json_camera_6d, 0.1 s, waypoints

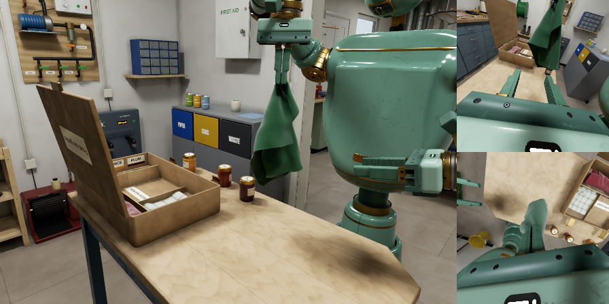R 116 -163 647, -3 97 23, -97 -8 22, 2. L 262 29 559, -77 -1 63, 62 -22 75, 50. Base. Camera 438, 1 -95 -30
{"right": {"position": [0.116, -0.163, 0.647], "rotation": [-0.232, 0.218, -0.948, -0.972, -0.084, 0.219], "gripper": 0.002}, "left": {"position": [0.262, 0.029, 0.559], "rotation": [-0.137, -0.974, -0.178, 0.619, -0.225, 0.753], "gripper": 0.050}, "base": [0.000, 0.000, 0.000]}

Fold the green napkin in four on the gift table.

{"right": {"position": [0.120, -0.164, 0.651], "rotation": [-0.493, 0.184, -0.850, -0.869, -0.160, 0.469], "gripper": 0.000}, "left": {"position": [0.262, 0.013, 0.570], "rotation": [-0.139, -0.974, -0.180, 0.616, -0.227, 0.754], "gripper": 0.050}, "base": [0.000, 0.000, 0.000]}
